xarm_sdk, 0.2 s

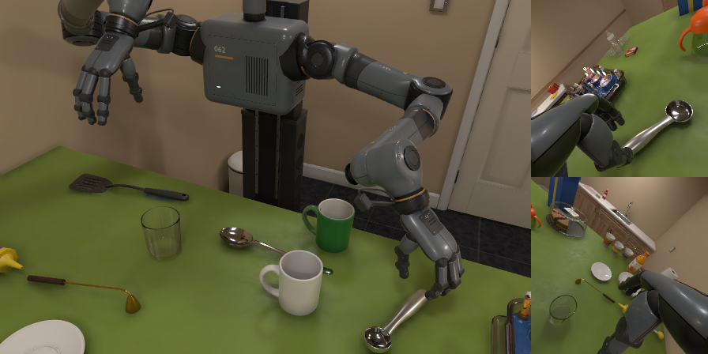R 577 -39 308, 0 0 -100, 100 0 0, 96, tips 17 -13 122, 29 106 124, 6 107 125, -18 107 121. L 548 575 77, -1 -2 -100, -39 -92 2, 40, tips 17 -18 123, 26 -74 124, 6 -75 124, -15 -75 121. Camera 1159 543 628, -78 -35 -53, -42 91 2
right.set_servo_cartesian([576.8, -38.9, 308.2, -180.0, 0.0, 90.0])
right.set_gripper_position(850)
right.move_thumb(16.8, -12.7, 121.9)
right.move_index(29.1, 105.9, 123.5)
right.move_middle(5.6, 107.0, 124.6)
right.move_ring(-18.0, 106.8, 121.1)
left.set_servo_cartesian([547.9, 575.1, 76.7, 178.9, 0.0, -22.9])
left.set_gripper_position(353)
left.move_thumb(17.0, -18.4, 123.1)
left.move_index(26.0, -74.5, 124.5)
left.move_middle(5.6, -75.1, 124.1)
left.move_ring(-15.1, -75.2, 121.1)

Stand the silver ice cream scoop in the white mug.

right.set_servo_cartesian([575.9, -39.6, 308.7, -180.0, 0.0, 90.0])
left.set_servo_cartesian([547.4, 574.6, 69.4, 179.4, -0.2, -22.5])
left.set_gripper_position(356)
left.move_thumb(17.1, -18.0, 123.1)
left.move_index(25.8, -74.7, 124.5)
left.move_middle(5.6, -75.2, 124.2)
left.move_ring(-15.6, -75.6, 121.1)
